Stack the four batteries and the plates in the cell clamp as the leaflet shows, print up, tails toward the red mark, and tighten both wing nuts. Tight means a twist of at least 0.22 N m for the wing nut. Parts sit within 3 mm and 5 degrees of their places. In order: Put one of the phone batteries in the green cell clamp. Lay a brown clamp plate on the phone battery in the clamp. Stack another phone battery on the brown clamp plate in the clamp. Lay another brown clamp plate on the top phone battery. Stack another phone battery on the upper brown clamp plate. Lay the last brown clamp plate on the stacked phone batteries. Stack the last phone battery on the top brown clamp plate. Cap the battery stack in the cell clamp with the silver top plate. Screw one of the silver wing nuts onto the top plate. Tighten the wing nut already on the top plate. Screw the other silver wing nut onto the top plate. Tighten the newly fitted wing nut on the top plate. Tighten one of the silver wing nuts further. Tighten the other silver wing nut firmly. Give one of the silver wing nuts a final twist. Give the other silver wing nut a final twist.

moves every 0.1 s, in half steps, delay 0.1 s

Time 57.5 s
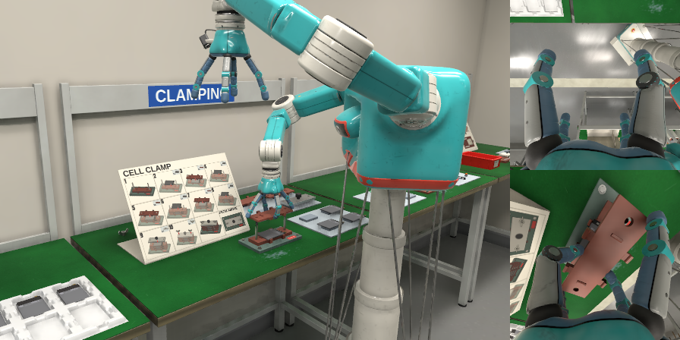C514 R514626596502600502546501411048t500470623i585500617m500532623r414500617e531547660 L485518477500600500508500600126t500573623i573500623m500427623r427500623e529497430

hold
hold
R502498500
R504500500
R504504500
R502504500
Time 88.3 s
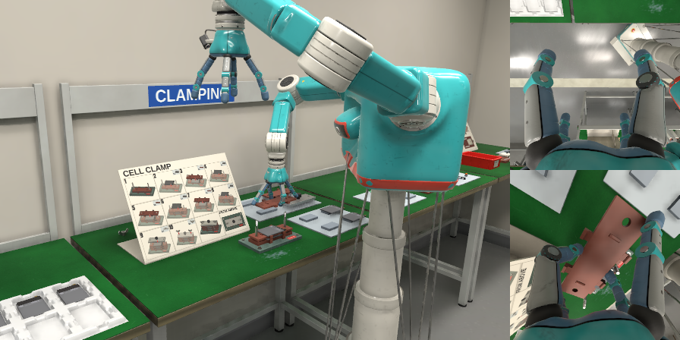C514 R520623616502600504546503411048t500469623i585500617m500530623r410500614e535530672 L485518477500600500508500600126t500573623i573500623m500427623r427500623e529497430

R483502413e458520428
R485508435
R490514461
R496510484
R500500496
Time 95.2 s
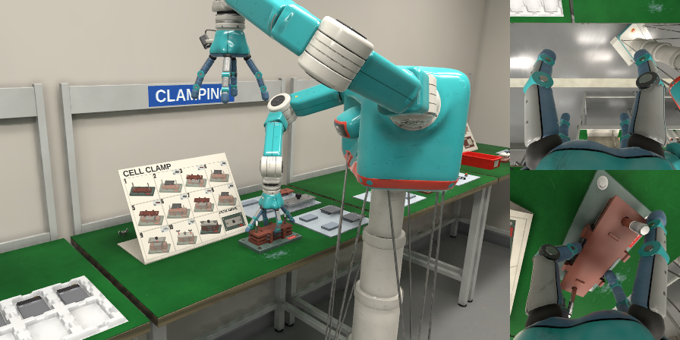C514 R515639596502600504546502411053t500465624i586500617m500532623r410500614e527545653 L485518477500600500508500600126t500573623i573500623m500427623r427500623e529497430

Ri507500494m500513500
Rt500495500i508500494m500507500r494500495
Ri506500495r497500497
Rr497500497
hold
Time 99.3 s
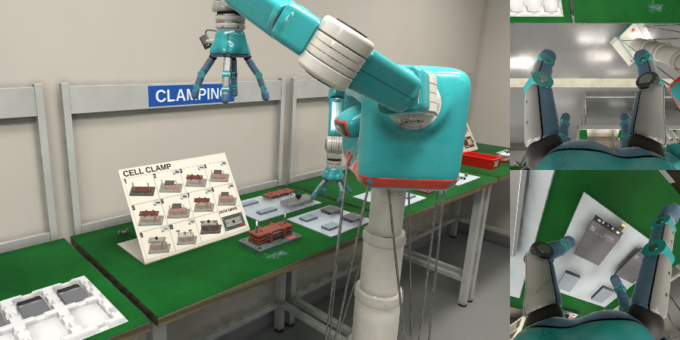C514 R580635665500600500546500411077t500455623i594500610m500545623r404500609e587519701 L485518477500600500508500600126t500573623i573500623m500427623r427500623e529497430

hold
hold
hold
hold
R502510502
R504524504500500502500
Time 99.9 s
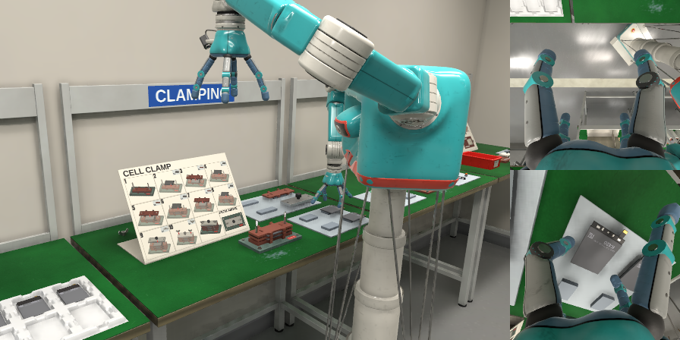C514 R580639666500600500546500411077t500455623i594500610m500545623r404500609e586522701 L485518477500600500508500600126t500573623i573500623m500427623r427500623e529497430

R502528504
R502526502
R500514500
R500502500
hold
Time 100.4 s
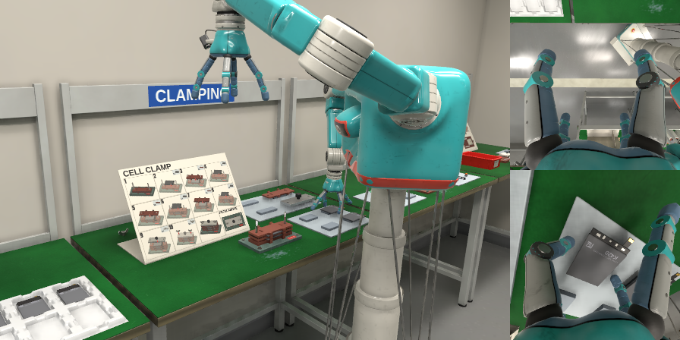C514 R581646667500600500546500411077t500455623i594500610m500545623r404500609e584528700 L485518477500600500508500600126t500573623i573500623m500427623r427500623e529497430

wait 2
R502498500
Rt500504500i502500498m500496500
Rt500505500m500495500
R500498500t500505500m500495500
Rt500505500m500495500
Rt500505500m500495500
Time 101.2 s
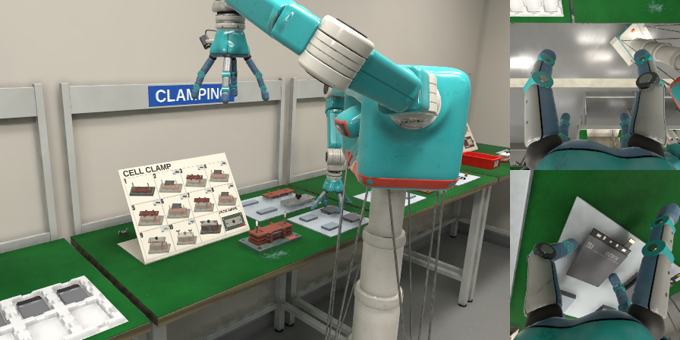C514 R581646667499600500546500411068t500460623i594500611m500541623r404500609e584529700 L485518477500600500508500600126t500573623i573500623m500427623r427500623e529497430

Rt500505500m500495500
Rt500506500m500495500
Rt500501500m500499500
Rt500504499i502500499m500494499r501500501
Rt500505498i499500501m500492498r504500504
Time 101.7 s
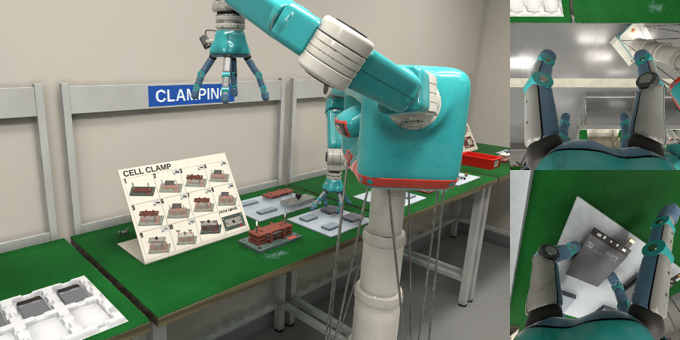C514 R581646667499600500546500411060t500464624i594500611m500537624r404500609e584529700 L485518477500600500508500600126t500573623i573500623m500427623r427500623e529497430

Rt500506498i497500502m500491498r505500504
Ri496500503r505500504
Ri496500503r505500504
Ri495500504r505500504
Ri495500504r505500504
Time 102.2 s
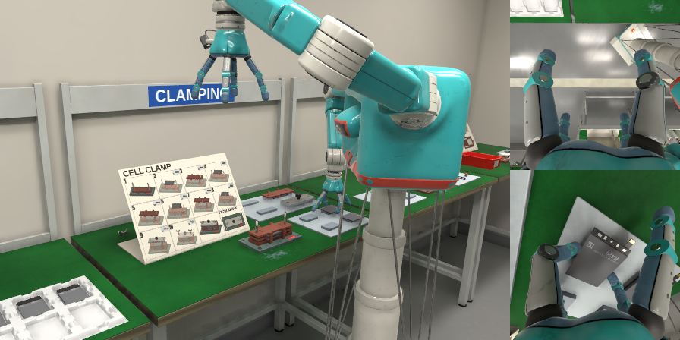C514 R581646667499600500546500411058t500465623i590500614m500536623r410500614e584529700 L485518477500600500508500600126t500573623i573500623m500427623r427500623e529497430

Rt500505499r502500502
Ri500500499r500500499
R502494500
R502478500i501500499r498500498
R500460500i497500502
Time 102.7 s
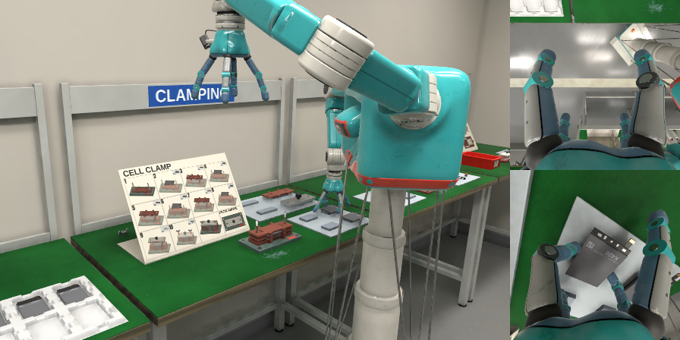C514 R581646667500600500546500411058t500465623i587500616m500536623r415500618e584528700 L485518477500600500508500600126t500573623i573500623m500427623r427500623e529497430

R493446491
R484438478
R468438461e490466497
R454444447
R449456441
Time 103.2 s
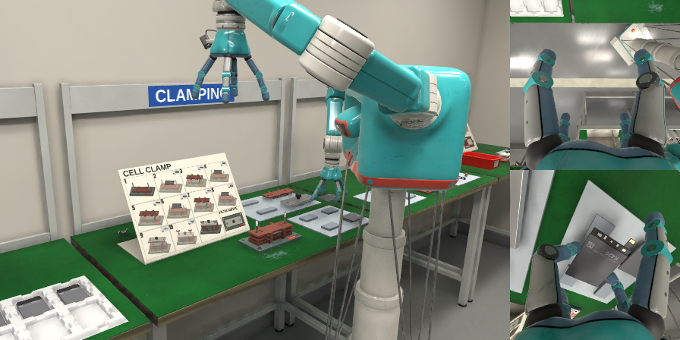C514 R575631660499600500546500411058t500465623i584500618m500536623r416500618e586518700 L485518477500600500508500600126t500573623i573500623m500427623r427500623e529497430

R449472441
R450482443
R450486445
R447490441
R445490439
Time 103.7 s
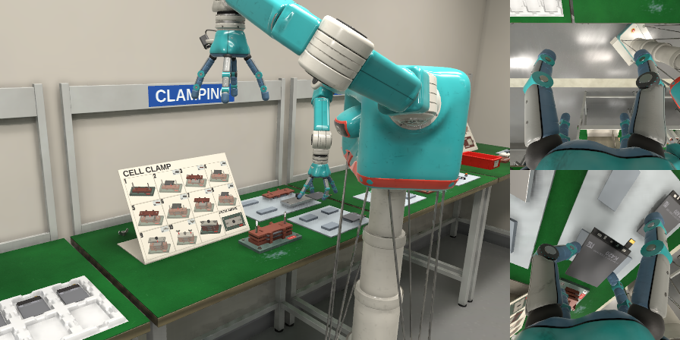C514 R561625644500600500546500411058t500465623i584500618m500536623r416500618e572522698 L485518477500600500508500600126t500573623i573500623m500427623r427500623e529497430

R443488440e422520464
R443488440
R445490437
R445492435500498500500
R445496437
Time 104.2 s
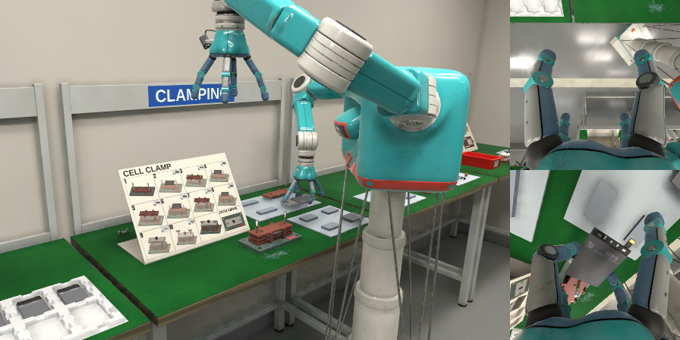C514 R545624627500600500546500411058t500465623i584500618m500536623r416500618e552528688 L485518477500600500508500600126t500573623i573500623m500427623r427500623e529497431

R445496437500500500500
R445496437
R445496437
R445498437
R445500439
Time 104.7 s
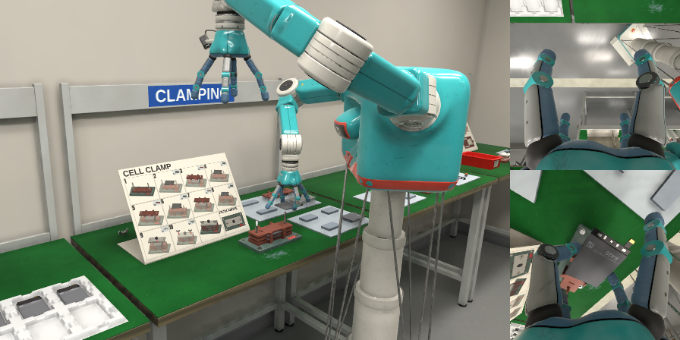C514 R529624610500600500546500411058t500465623i584500618m500536623r416500618e536533673 L485518477500600500508500600126t500573623i573500623m500427623r427500623e529497430

R445502441
R448502449
R460504460
R473508475
R487506489
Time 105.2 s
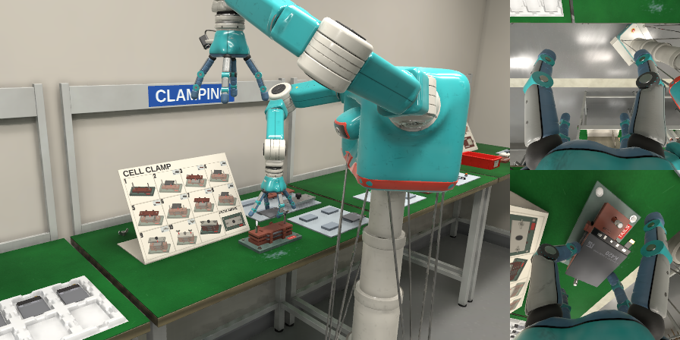C514 R516626596500600500546500411058t500465623i584500618m500536623r416500618e527536659 L485518477500600500508500600126t500573623i573500623m500427623r427500623e529497430

hold
hold
R502496500
hold
hold
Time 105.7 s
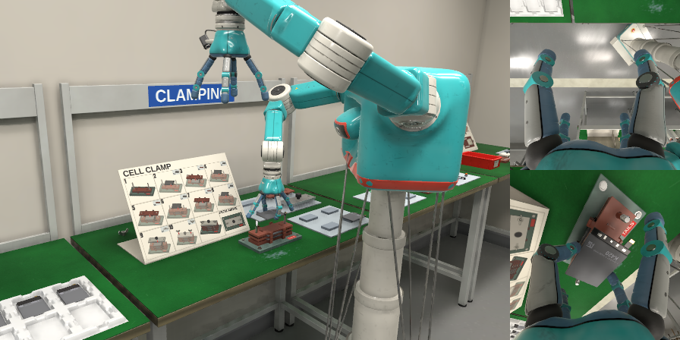C514 R514626595500600500546500411058t500465623i584500618m500536623r416500618e526537657 L485518477500600500508500600126t500573623i573500623m500427623r427500623e529497430

R504504502
R508516501502500498500
R506528501
R504534500
R504532500
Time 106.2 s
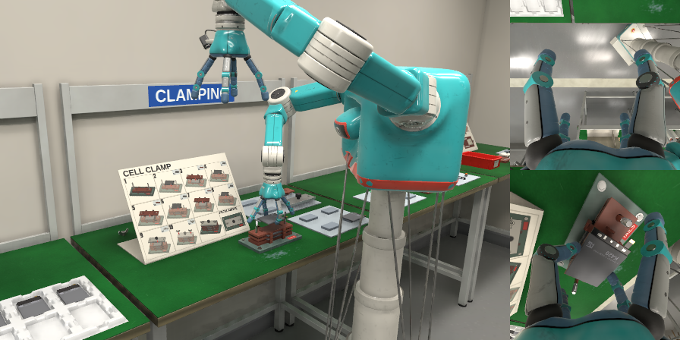C514 R515630596501600501546500411058t500465623i584500618m500536623r416500618e526540656 L485518477500600500508500600126t500573623i573500623m500427623r427500623e529497431

R502522500
R500510500
R502500500
hold
hold
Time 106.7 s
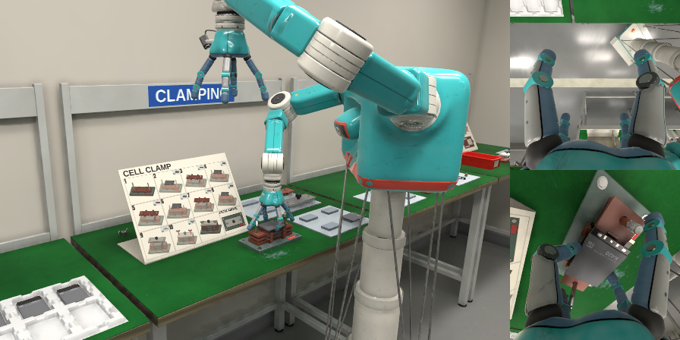C514 R515636596501600501546500411058t500465623i584500618m500536623r415500618e527544655 L485518477500600500508500600126t500573623i573500623m500427623r427500623e529497431

hold
R498498500
R496502500
R500504500
R502502500
R502500500
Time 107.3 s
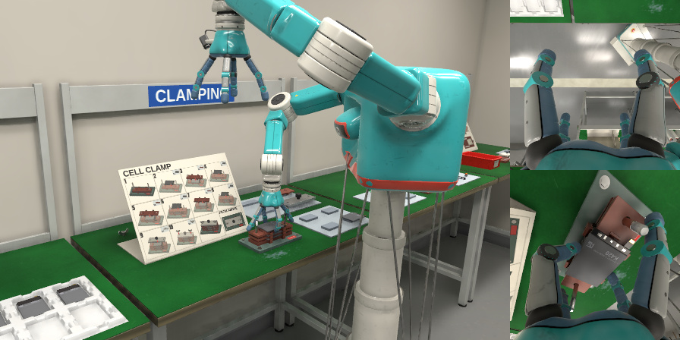C514 R515638596501600501546500411058t500465623i584500618m500536623r415500618e527544655 L485518477500600500508500600126t500573623i573500623m500427623r427500623e529497431

hold
hold
hold
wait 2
R502498502
R502500502
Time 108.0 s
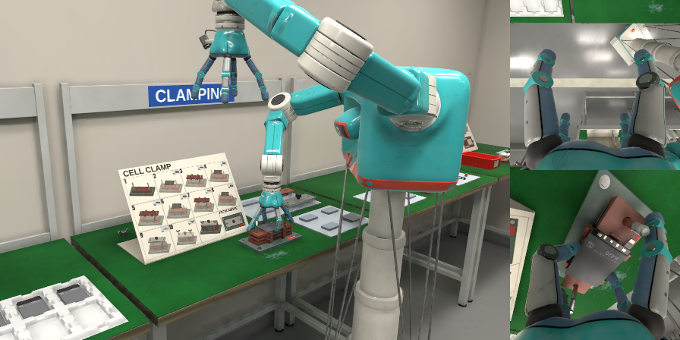C514 R515638596501600501546500411058t500465623i584500618m500536623r415500618e527545655 L485518477500600500508500600126t500573623i573500623m500427623r427500623e529497431

R502500500
hold
hold
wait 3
Rt500503499m500496499r498500499
Rt500501500m500499500r499500500
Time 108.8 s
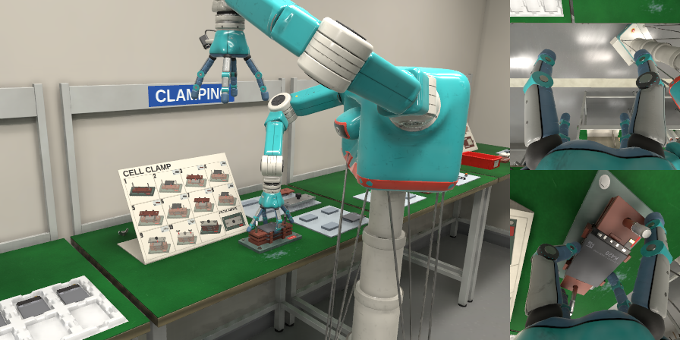C514 R515638596501600501546500411058t500465623i584500618m500536623r415500618e527545655 L485518477500600500508500600126t500573623i573500623m500427623r427500623e529497431

Rt500498500m500502500
Rt500497500m500503500
Rt500496500m500504500
Rt500493500i504500498m500506500r496500497
Ri508500495r495500496
Ri509500494m500503500r491500493
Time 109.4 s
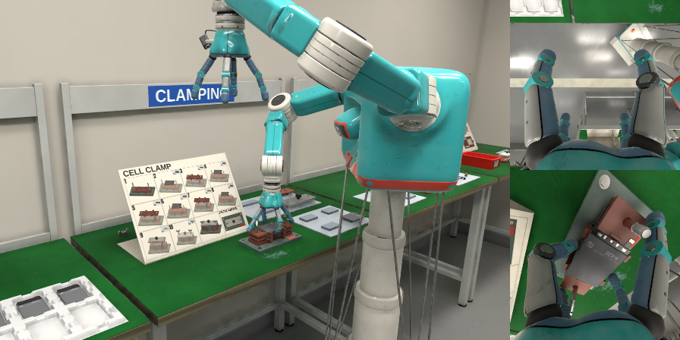C514 R515638596501600501546500411070t500458623i586500617m500542623r416500618e527545655 L485518477500600500508500600126t500573623i573500623m500427623r427500623e529497431

Rt500499500i505500496r491500493
Ri503500497r493500495
Ri505500495
Ri506500495r497500497
R502492500i505500495r497500497
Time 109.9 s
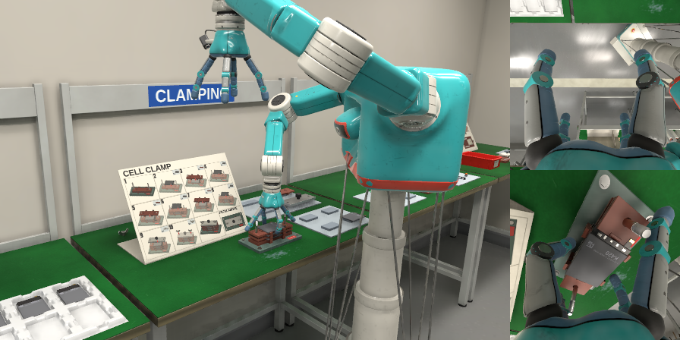C514 R515638596501600501546500411074t500456623i591500613m500543623r408500613e527545655 L485518477500600500508500600126t500573623i573500623m500427623r427500623e529497431

R502484502i502500498r495500496
R502470502i502500498e496478504
R502460500
R500454500
R502452500
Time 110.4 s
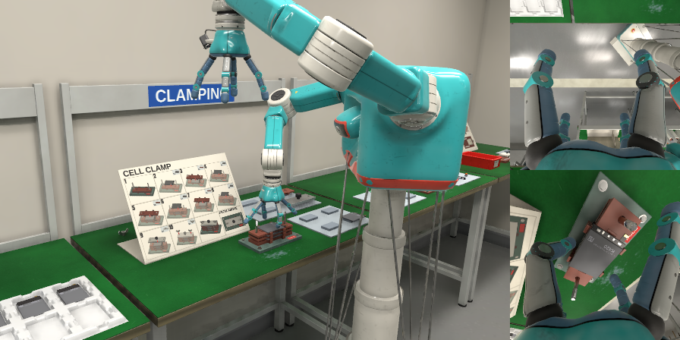C514 R515632596501600501546500411074t500456623i596500609m500543623r404500608e526541656 L485518477500600500508500600126t500573623i573500623m500427623r427500623e529497430

R502456500
R502468500
R502480498
hold
hold
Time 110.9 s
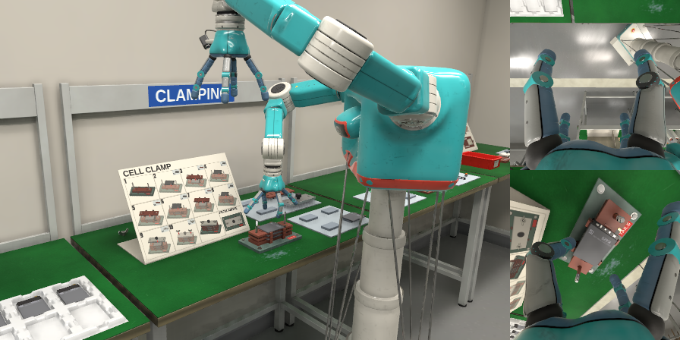C514 R515624596501600501546500411074t500456623i596500609m500543623r403500608e526535658 L485518477500600500508500600126t500573623i573500623m500427623r427500623e529497430

hold
R508494519
R515492543
R519488564
R523484580
R524486590
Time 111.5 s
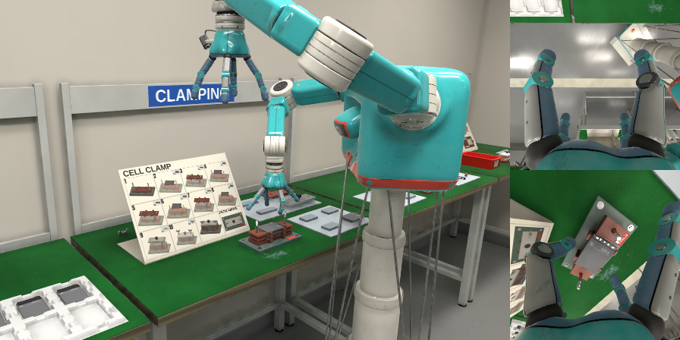C514 R518623604501600501546500411074t500456623i596500609m500543623r403500608e530533665 L485518477500600500508500600126t500573623i573500623m500427623r427500623e529497430

R524488590e551466565
R523492586
R519496586
R520500590
R520500592
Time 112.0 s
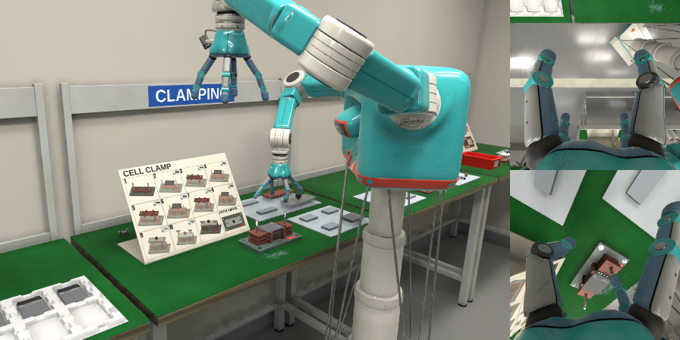C514 R523621629501600501546500411074t500456623i596500609m500543623r403500608e544525683 L485518477500600500508500600126t500573623i573500623m500427623r427500623e529497430

R522502592
R524502592t500501500m500498500
R522504594m500499500
R520504594
R518506593
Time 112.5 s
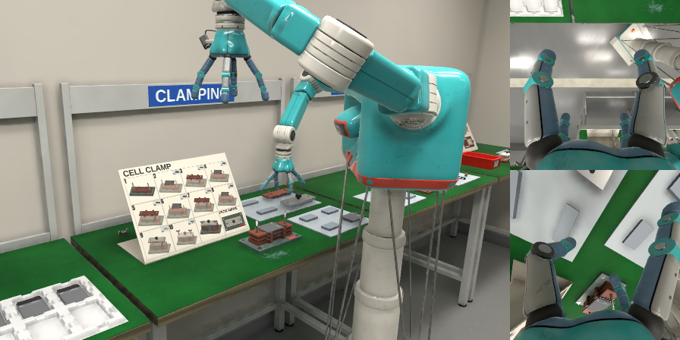C514 R529623655501600501546500411072t500457623i596500609m500543623r403500608e562518694 L485518477500600500508500600126t500573623i573500623m500427623r427500623e529497430

R516508593e537482512
R512508591
R506506590t500501500m500498500
R506508590m500499500
R503512586500502500500
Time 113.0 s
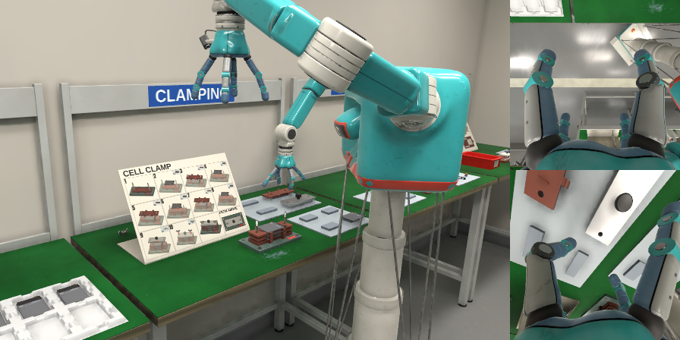C514 R533625680501600501546500411072t500457623i596500609m500542623r403500608e573514697 L485518477500600500508500600126t500573623i573500623m500427623r427500623e529497430

R497518585
R493524585500500502500
R489526590
R487526588500500502500
R489520570
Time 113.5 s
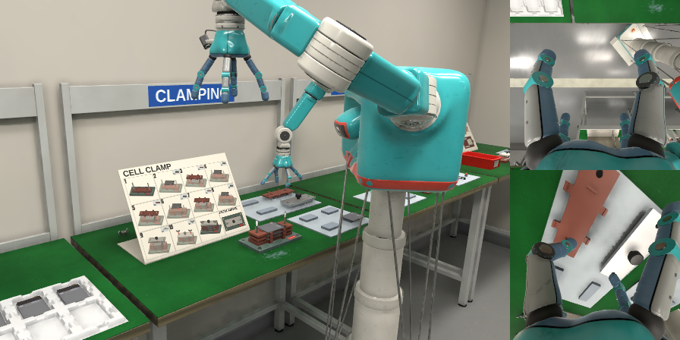C514 R531632704500600500545500411070t500458623i596500609m500542623r403500608e573519698 L485518477500600500508500600126t500573623i573500623m500427623r427500623e529497430

R491514547
R495506525500500500500
hold
hold
hold
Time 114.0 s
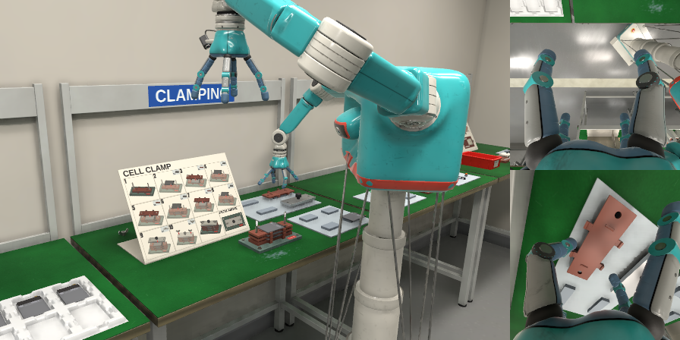C514 R529636716500600500545500411070t500458623i596500609m500542623r403500608e572526697 L485518477500600500508500600126t500573623i573500623m500427623r427500623e529497430

hold
R502504500
R502512502e489508495
R500520504
R498524504500498502500
